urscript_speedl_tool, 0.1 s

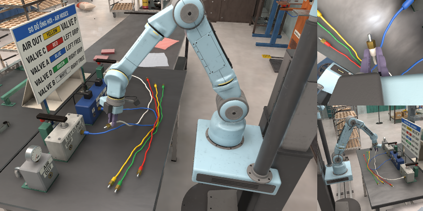R -182 580 704, -17 97 -18, -70 0 71, 13. Base. Camera 692, 0 58 82, 100 0 0

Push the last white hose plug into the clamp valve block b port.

speedl(in_tool([-0.061, 0.085, -0.048, -0.13, 0.01, 0.53]), a=5)
rq_move(255)
set_base([0.000, 0.000, 0.00])
